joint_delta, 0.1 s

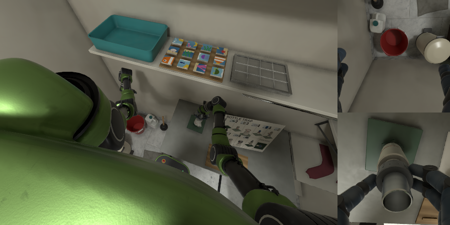R joints -15 23 63 38 -90 84, 565 -30 170, 0 -4 -100, 33 -94 4, 41, tips 0 -30 145, 12 28 146, -12 29 146. L joints 41 32 54 -28 -115 -46, 442 593 199, 0 0 -100, -100 0 0, 126, tips 0 75 145, 12 -74 147, -12 -74 147. Torso joints 844. Base. Camera 91 31 1029, 41 20 -89, 45 -89 0

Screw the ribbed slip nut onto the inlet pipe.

R493426605466705817485t500515497i500488497m500486496 B500500500
